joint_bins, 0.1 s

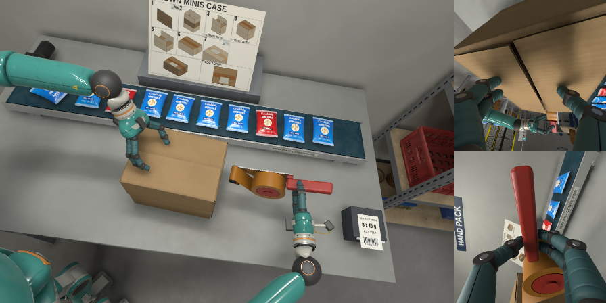R joints 75 48 -9 40 117 -50 90, 801 -332 1005, 78 62 -11, 9 -28 -96, 16, tips 0 -16 145, 12 16 146, -12 18 146. L joints 124 62 -93 87 -48 58 56, 565 48 1015, 5 -56 -83, 97 22 -9, 89, tips 0 53 145, 12 -54 146, -12 -53 147. Torso joints 416. Base. Camera 392 -297 1745, 40 24 -88, 68 -72 11

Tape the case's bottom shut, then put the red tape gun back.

127 128 128 129 128 129 128 2 128 128 128 128 128 128 128 128 128 128 128 128 128 128 128 128 183 128 128 128 128 128 128 128 128 128 128 128 128 128
